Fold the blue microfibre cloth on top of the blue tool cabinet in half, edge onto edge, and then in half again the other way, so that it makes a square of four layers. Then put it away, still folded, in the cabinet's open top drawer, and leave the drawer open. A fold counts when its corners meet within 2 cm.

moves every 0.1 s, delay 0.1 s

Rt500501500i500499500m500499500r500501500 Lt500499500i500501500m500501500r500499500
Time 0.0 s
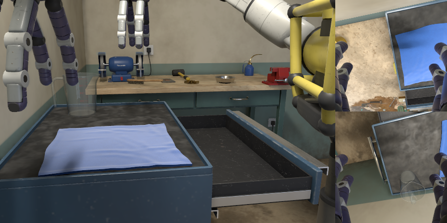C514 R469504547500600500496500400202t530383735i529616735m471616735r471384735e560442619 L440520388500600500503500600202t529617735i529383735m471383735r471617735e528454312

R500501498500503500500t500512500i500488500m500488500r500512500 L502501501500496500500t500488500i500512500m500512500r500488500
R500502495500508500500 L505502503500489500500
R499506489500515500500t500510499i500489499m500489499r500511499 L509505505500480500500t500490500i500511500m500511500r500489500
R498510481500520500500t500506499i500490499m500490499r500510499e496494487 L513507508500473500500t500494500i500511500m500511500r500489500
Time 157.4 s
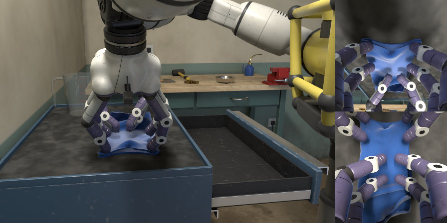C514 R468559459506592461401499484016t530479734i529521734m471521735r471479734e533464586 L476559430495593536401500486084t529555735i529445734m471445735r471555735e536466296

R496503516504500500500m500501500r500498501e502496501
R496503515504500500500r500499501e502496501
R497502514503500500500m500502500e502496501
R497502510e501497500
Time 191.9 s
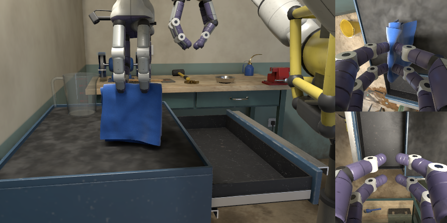C514 R523504537502599486401499484020t529477734i529523735m471523735r471477734e593433641 L479527440501593463498537593004t529515732i529486732m471484732r471513731e518438361

L500483473494500500500e519476498
L500487478495500500500t500477489m500537481e513485496
L501490483e507493495
L500495490
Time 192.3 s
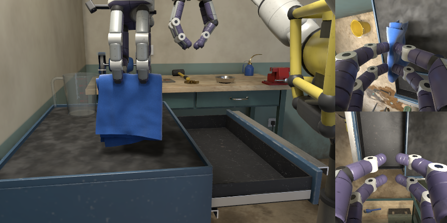C514 R523504537502599486401499484020t529477734i529523735m471523735r471477734e594434641 L479521430501591458498542591004t529515732i529485732m471484733r471513731e524431358

hold
hold
hold
L500500500499500500500
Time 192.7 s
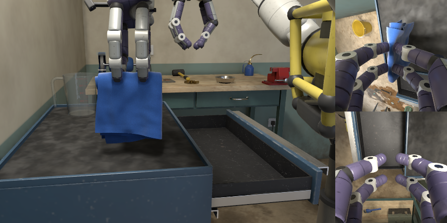C514 R523504537502599486401499484020t529477734i529523735m471523735r471477734e594434641 L479520429501590457498543590004t529515732i529485732m471484733r471513731e524431358

L500500499499500500500
hold
L500505504
L500513511
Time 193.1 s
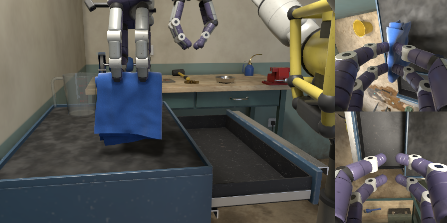C514 R523504537502599486401499484020t529477734i529523735m471523735r471477734e593434641 L479521430501590457498543590004t529515732i529485732m471484733r471513731e524431358

L500519517499500500500
L499522520
L499522522
L499522524
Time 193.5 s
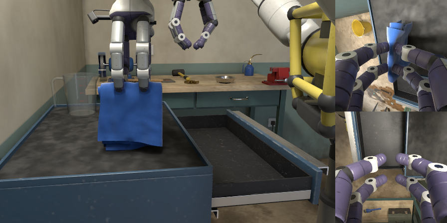C514 R523504537502599486401499484020t529477734i529523735m471523735r471477734e594433641 L478530438502590456498544590004t529515732i529485732m471484733r471513731e519434367

L500518526e493505526
L500515531500501500500
L500513534
L500513536500500501500
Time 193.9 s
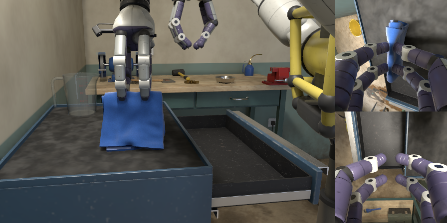C514 R523504537502599486401499484020t529477734i529523735m471523735r471477734e593433640 L478537450502589455498545589004t529515732i529485732m471484733r471513731e516438379

L499515535500500501500
L500517536e496509536
L499519534500501501500
L500520533
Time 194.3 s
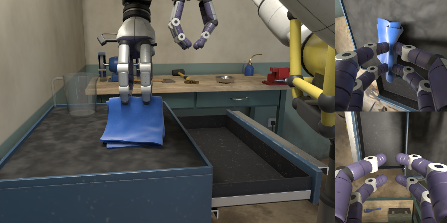C514 R523504537502599486401500484020t529477734i529523735m471523735r471477734e593433640 L478543465502589454498546589004t529515732i529485732m471484733r471513731e514442395

L499521530500501501500
L499522528
L500521526500500501500
L500519523500500501500
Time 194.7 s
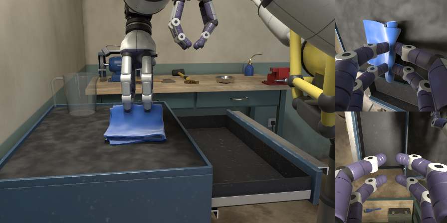C514 R523504537502599486401500484020t529477734i529523735m471523735r471477734e593433640 L478552477502588453498547588004t529515732i529485732m471484733r471513731e512450409

L500515519
L500513516500501501500
L499508510
L500504505
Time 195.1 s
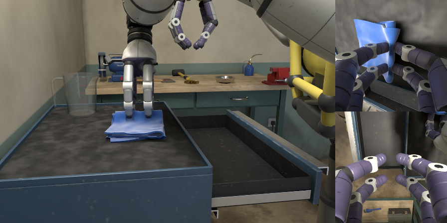C514 R523504537502599486401499484020t529477734i529523735m471523735r471477734e593433640 L478558484502587452498548587004t529515732i529485732m471484733r471513731e511454416

hold
hold
hold
hold
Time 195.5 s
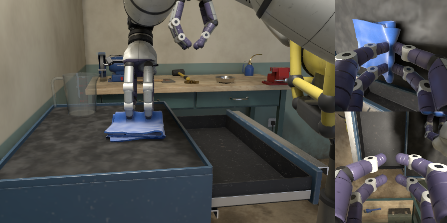C514 R523504537502599486401499484020t529477734i529523735m471523735r471477734e593434641 L478558484501588452498548588004t529515732i529485732m471484733r471513731e511454416

L500489495e503491495
L500479490501500500500e505484488
L500471486
L501471484501500499500
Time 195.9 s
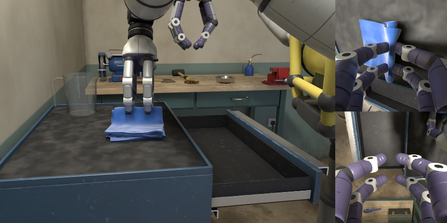C514 R523504537502599486401499484020t529477734i529523735m471523735r471477734e593434641 L478551481500588453498547588004t529515732i529485732m471484733r471513731e513449411

L500471482501499499500
L500472480
L500470477500499499500
L501470476501499499500
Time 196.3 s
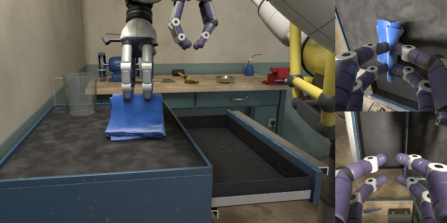C514 R523504537502599486401499484020t529477734i529523735m471523735r471477734e594434641 L478539473501589455498545589004t529515732i529485732m471484733r471513731e515442401

L501470472501498499500e508483472
L501472468501497499500e508483470
L501475462501497499500e507486463
L502479457501497499500e507488457
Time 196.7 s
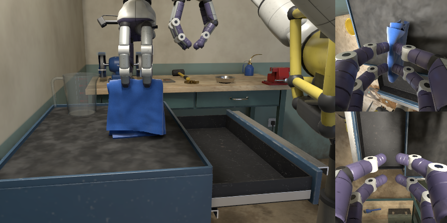C514 R523504537502599486401499484020t529477734i529523735m471523735r471477734e594434641 L479527460502591458495542591004t529515732i529485732m471484733r471513731e518435385

L503482452501497499500e508491453
L504485452501497499500e509493453
L505488452e510495454
L505491451500498499500r500466483e511497453
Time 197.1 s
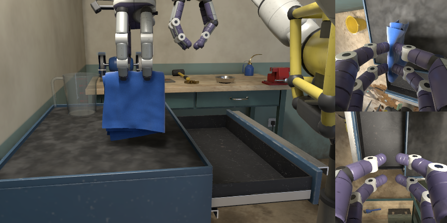C514 R523505537502599486401499484020t529477734i529523735m471523735r471477734e594434641 L480520439503592461493539592004t529515732i529485732m471484733r471513731e522431364

L506493451501497499500e512499454
L506496450501497499500e513502453
L506498452501497499500e513504456
L505500453500497499500e513506458
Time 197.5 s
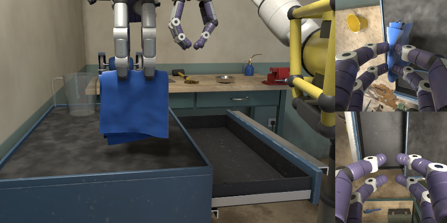C514 R523505537502599486401499484020t529477734i529523735m471523735r471477734e594434641 L483519419504593464490536593004t529515732i529486732m471484733r471513731e529432342

L505500455500497499500e513506461
L505501457500497499500e513507463
L505501461500497499500e513508467
L505502464e512509471
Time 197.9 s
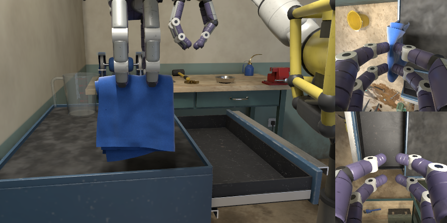C514 R523504537502599486401499484020t529477734i529523735m471523734r471477734e594434641 L485519400505594466487534593004t529515732i529486732m471484733r471513731e535435324

L505503465499498500500e512509473
L504504468e511508476
L504508472e509509479
L504512475e507510482
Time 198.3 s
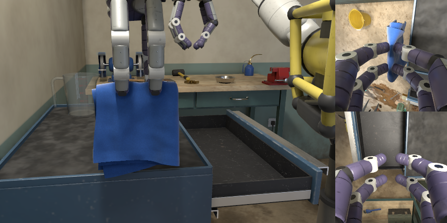C514 R523504537502599486401499484020t529477734i529523735m471523735r471477734e594434641 L487521387505594467485534593004t529515732i529486732m471484733r471513731e540439312

L503517481e503510487
L502519488e499509492
L501520494e496507498
L500521498498500499500
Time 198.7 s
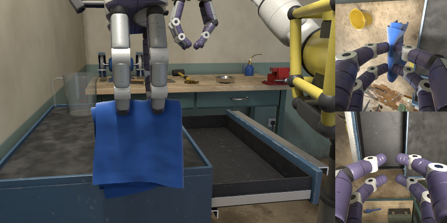C514 R523504537502599486401499484020t529477734i529523735m471523735r471477734e594434641 L488529381506594466485535593004t529515732i529486732m471484733r471513731e541444307

L500520500
L500520501498499500500
L500518500498499500500
L500515500
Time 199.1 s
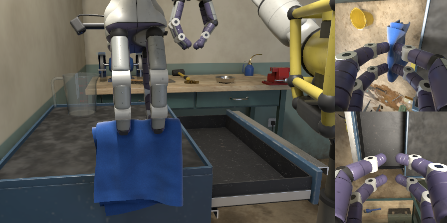C514 R523504537502599486401499484020t529477734i529523735m471523735r471477734e593433641 L488538380507593463485538591004t529515732i529486732m471484733r471513731e538446309

L500509500
hold
L500500500500500501500
hold
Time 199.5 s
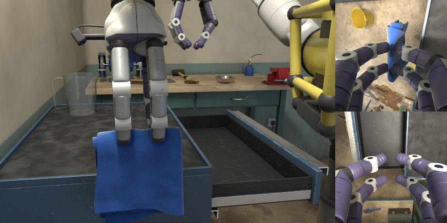C514 R523504537502599486401499484020t529477734i529523735m471523735r471477734e593434641 L488540380507592463485538591004t529515732i529486732m471484733r471513731e537447308

hold
L500500502
L499501511499500500500e494493514
L496502522498500499500e487490526
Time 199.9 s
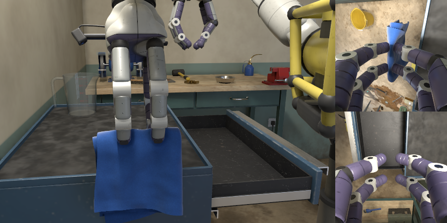C514 R523504536502599486401499484020t529477734i529523735m471523735r471477734e593434641 L488540382506592462485538591004t529515732i529486732m471484733r471513731e536446310

L494503531497499499500e482490534
L494504533497499500500e480492536
L495505533498500500500e482492536
L495504533498500500500
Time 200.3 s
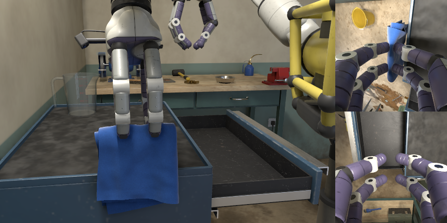C514 R523504537502599486401500484020t529477734i529523735m471523735r471477734e593433640 L486542395508590458485543589004t529515732i529486732m471484733r471513731e528442326

L495504534
L494505536499500501500
L494507535499500500500
L494510535499500500500e486500536
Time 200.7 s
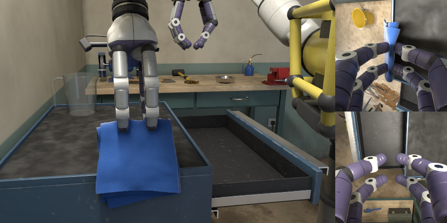C514 R523504537502599486401500484020t529477734i529523735m471523735r471477734e593433640 L484544410509589455485546588004t529515732i529486732m471483733r471513731e520441342

L494513535e487501535
L495514534500501501500e487504533
L494514534500501501500e488506533
L494515534500500501500m500538480e488507534
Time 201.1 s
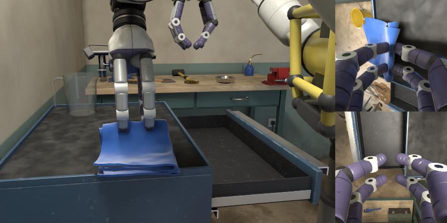C514 R523504537502599486401500484020t529477734i529523735m471523735r471477734e593433640 L481549425509588454486547587004t529515732i529486732m471483733r471513731e515443358

L494515532e489508532
L495513531500500501500e491507531
L495510530e493507529
L495508530e494507527
